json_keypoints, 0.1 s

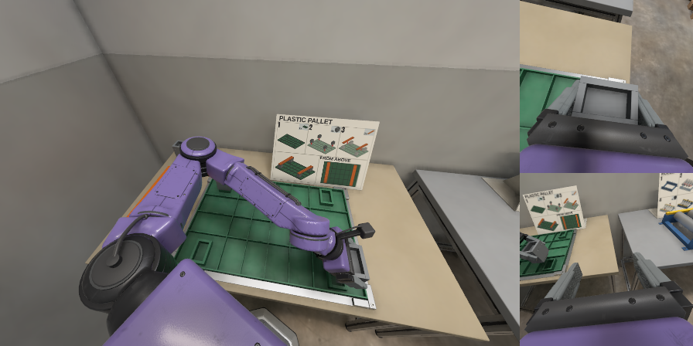R 300 -473 257, 84 37 -39, 43 -90 5, 94. L 378 -79 127, 31 -64 -70, -91 -42 -1, 84. Base. Head 34 46. Camera 117 46 622, 58 39 -72, 56 -83 0
{"right": {"points": [199.2, -518.2, 304.2, 275.9, -421.9, 254.3, 324.4, -524.9, 260.1]}, "left": {"points": [341.1, -1.9, 211.5, 330.6, -101.1, 126.9, 424.8, -57.0, 127.5]}, "base": [0.0, 0.0, 0.000], "head": [0.599, 0.800]}

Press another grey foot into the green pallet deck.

{"right": {"points": [198.9, -518.7, 303.9, 275.5, -422.3, 254.2, 324.1, -525.3, 259.9]}, "left": {"points": [340.9, -2.2, 204.5, 335.2, -99.2, 119.8, 420.3, -59.1, 120.4]}}
